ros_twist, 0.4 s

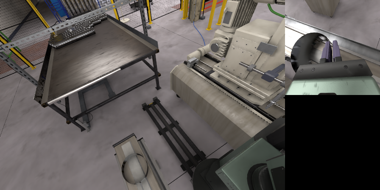R 510 401 939, 69 40 -60, 51 -86 0, 7. Base. Camera 356 -153 1525, -17 -64 -75, -87 46 -19

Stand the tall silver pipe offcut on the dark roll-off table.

twist: {linear: {x: 0.000, y: -0.001, z: 0.046}, angular: {x: -0.01, y: 0.00, z: 0.00}}
gripper: {position: 0.000}
cmd_vel: {linear: {x: 0.000, y: 0.000}, angular: {z: 0.000}}
